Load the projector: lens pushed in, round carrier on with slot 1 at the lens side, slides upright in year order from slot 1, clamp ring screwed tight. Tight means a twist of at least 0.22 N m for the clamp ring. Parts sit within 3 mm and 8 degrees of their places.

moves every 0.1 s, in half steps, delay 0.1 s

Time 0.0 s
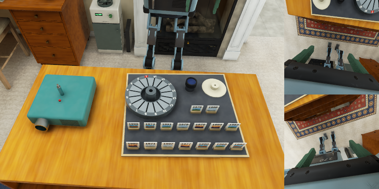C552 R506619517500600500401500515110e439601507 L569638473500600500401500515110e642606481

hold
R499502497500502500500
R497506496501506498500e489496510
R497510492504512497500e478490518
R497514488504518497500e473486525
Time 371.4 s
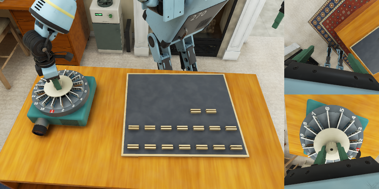C552 R416672394500600500542500409034e462575438 L654638451500600500417500445110e703607506

hold
hold
hold
R500500500500500500497
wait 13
R500500500500518500500
R500500500500550500500
R500500500500572500500
R500500500500578500500
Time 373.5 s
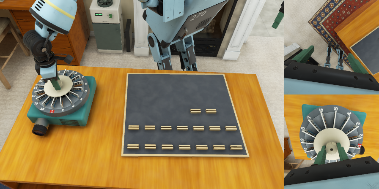C552 R416672394500600500519500402035e464575436 L654638451500600500417500445110e703607506

R500500500500580500500
R500500500500580500500
R500500500502580501500
R500500500502580501500
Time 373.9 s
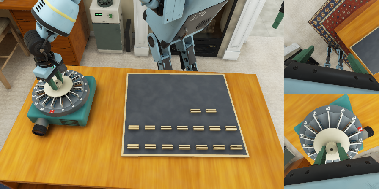C552 R416673394500600500460500408035e468574431 L654638451500600500417500445110e703607506

R500500500500580500500
R500500500500578500500
R500500500500578500500
R500500500500580500500
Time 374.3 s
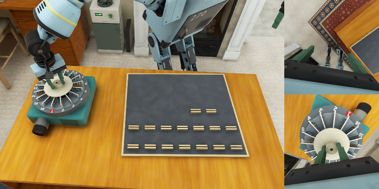C552 R415673394500600500416500446035e472575424 L654638451500600500417500445110e703607506

R500500500500580500500
R500500500500578500500
R500500500502578501500
R500500500502580501500
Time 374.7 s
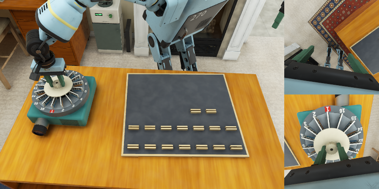C552 R415673394500600500400500503034e476577419 L654638451500600500417500445110e703607506

R500500500500580500500
R500500500500580500500
R500500500500580500500
R500500500500580500500
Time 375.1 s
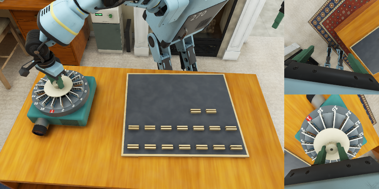C552 R415673394500600500419500559035e479579413 L654638451500600500417500445110e703607506

R500500500500580500500
R500500500500562500500
R500500500500530500500
hold
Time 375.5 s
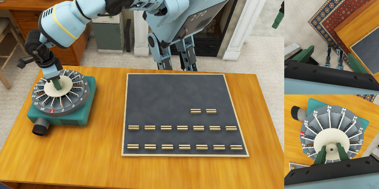C552 R415673394500600500457500590035e482583409 L654638451500600500417500445110e703607506

R500500500500500500500
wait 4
R500500500500500500519
hold
hold
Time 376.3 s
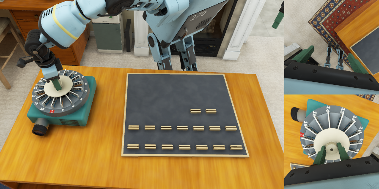C552 R415673394500600500457500590045e482583409 L654638451500600500417500445110e703607506

hold
hold
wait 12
R500500500500488500500
R500500500500464500500
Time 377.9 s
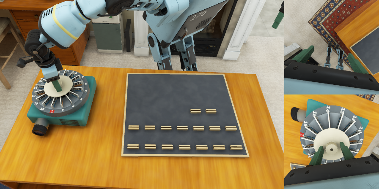C552 R415673394500600500457500590054e482583409 L654638451500600500417500445110e703607506

R500500500500446500500
R500500500500438500500
R500500500500438500500
R500500500500438500500
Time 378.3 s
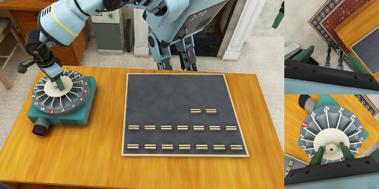C552 R415673394500600500425500566054e481581412 L654638451500600500417500445110e703607506

R502500501500438500500
R503500499500438500500
R501500498500438500500
R500500500500450500500
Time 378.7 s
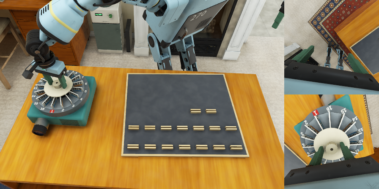C552 R415673394500600500403500525054e478578415 L654638451500600500417500445110e703607506

R499500502500476500500
R500500500500494500500
R500500500
hold
hold
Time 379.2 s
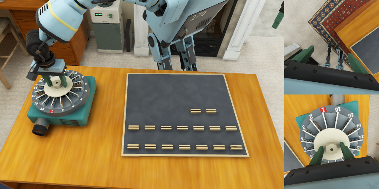C552 R415673394500600500400500508054e477577418 L654638451500600500417500445110e703607506

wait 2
R500500500500500500497
hold
R500500500500500500497
hold
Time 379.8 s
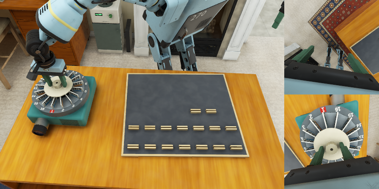C552 R415673394500600500400500508048e477577418 L654638451500600500417500445110e703607506

R500500500500500500497
hold
R500500500500500500497
hold
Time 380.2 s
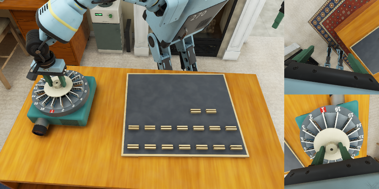C552 R415673394500600500400500508045e477577418 L654638451500600500417500445110e703607506

R500500500500500500497
hold
R500500500500500500497
hold
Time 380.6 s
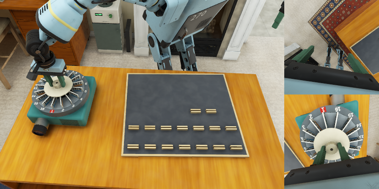C552 R415673394500600500400500508039e477577418 L654638451500600500417500445110e703607506

R500500500500500500497
hold
R500500500500500500497
hold
hold
R500500500500500500497
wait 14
R500500500500504500500
R500500500500512500500
R500500500500520500500
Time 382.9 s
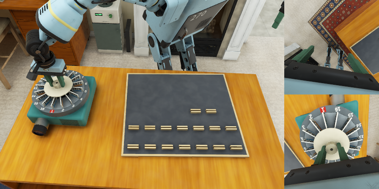C552 R415673394500600500400500509035e477577417 L654638451500600500417500445110e703607506

R500500500500498500500
hold
hold
hold
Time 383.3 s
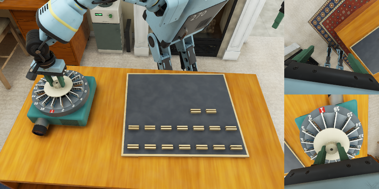C552 R415673394500600500401500511035e477577417 L654638451500600500417500445110e703607506

hold
R500500500500498500518
hold
hold
hold
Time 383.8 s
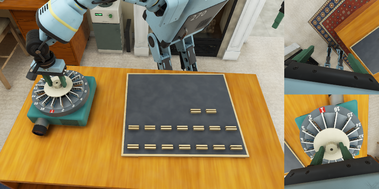C552 R415673394500600500401500510053e477577417 L654638451500600500417500445110e703607506

hold
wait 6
R500492500500500500503
R500480500500500500512
R503464504
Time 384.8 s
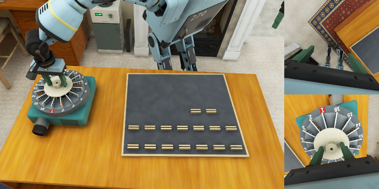C552 R415671394500600500400500510061e477577417 L654638451500600500417500445110e703607506

R505450507500500500517
R512438512
R516432517500500500520
R525434523
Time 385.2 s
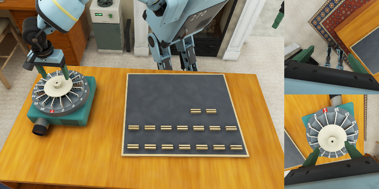C552 R417660396500600500400500510089e481571419 L654638451500600500417500445110e703607506

R530442525500500500513
R529458523
R525474521501502498500e536488490
R521482517e553522441
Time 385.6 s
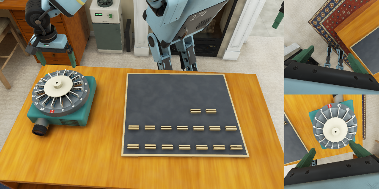C552 R423649401500600499400500510109e489563423 L654638451500600500417500445110e703607506

R520482514e564550409
R523480513e562566408
R532478522e557582414
R540476532e554594420
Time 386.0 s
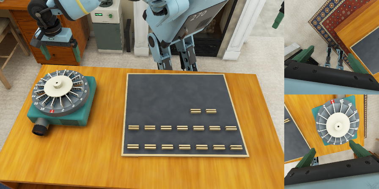C552 R428645404500600500401500511109e501571408 L654638451500600500417500445110e703607506

R548472539e546600431
R559472544e538600445
R561474543e528586460
R554476539e516560476
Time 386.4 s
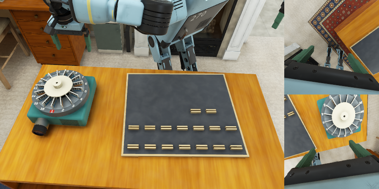C552 R439639413499600500401499510109e512592393 L654638451500600500417500445110e703607506

R540482532501500498500e509538486
R526490524e503522493
R514494513
R506498505
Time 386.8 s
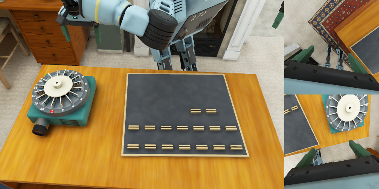C552 R447635419499600499401500510109e515601389 L654638451500600500417500445110e703607506

hold
hold
hold
hold
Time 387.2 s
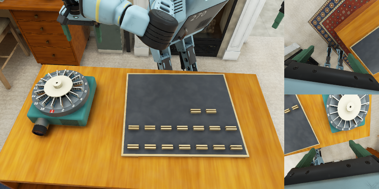C552 R447635419500600500401500510109e515601389 L654638451500600500417500445110e703607506

hold
hold
hold
hold
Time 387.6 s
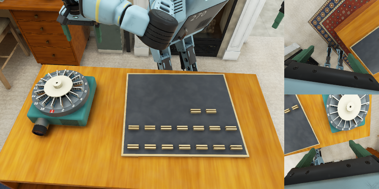C552 R447635419500600500401500510109e515601389 L654638451500600500417500445110e703607506

done
